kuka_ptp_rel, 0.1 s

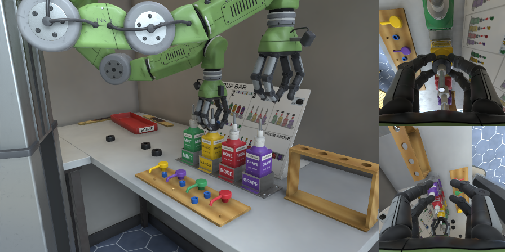R joints -3 -16 89 43 112 157 -83, 497 -179 1100, 0 0 -100, -96 -29 0, 32, tips 18 -24 146, 18 24 146, -18 24 146, -18 -24 147. L joints -14 -25 57 75 127 139 -15, 422 112 958, 0 0 -100, 91 40 0, 21, tips 19 18 147, 18 -19 147, -18 -19 147, -18 20 147. Torso joints 838. Base. Camera 164 -818 1220, 18 95 -27, 98 -20 -3

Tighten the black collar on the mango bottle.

R: GRIP(32.1)
L: PTP_REL {A1 -0.08, A2 -0.71, A3 1.47, A4 -1.31, A5 0.62, A6 -0.93, A7 -9.20}
L: GRIP(0.0)
L: SET_thumb({thumb_x 0.0, thumb_y -7.4, thumb_z -2.9})
L: SET_index({index_x 0.0, index_y 11.5, index_z -5.8})
L: SET_middle({middle_x 0.0, middle_y 10.6, middle_z -4.8})
L: SET_ring({ring_x 0.0, ring_y -9.7, ring_z -4.9})
